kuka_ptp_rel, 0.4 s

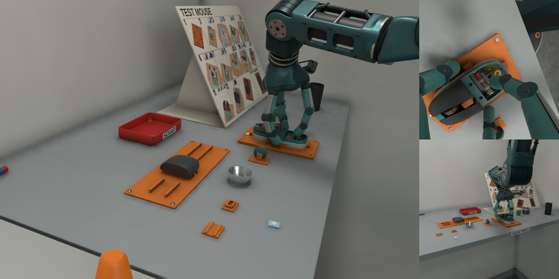R joints 57 13 82 -31 -80 -141, 214 -338 38, -23 19 -96, 19 97 15, 59, tips 0 -53 152, 8 5 153, -44 25 153. Torso joints 813. Base. Camera 633 317 307, -31 -87 -38, -95 30 8

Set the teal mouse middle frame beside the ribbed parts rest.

GRIP(52.1)
SET_thumb({thumb_x 0.0, thumb_y 1.2, thumb_z 0.0})
SET_middle({middle_x 1.5, middle_y -0.6, middle_z -0.5})
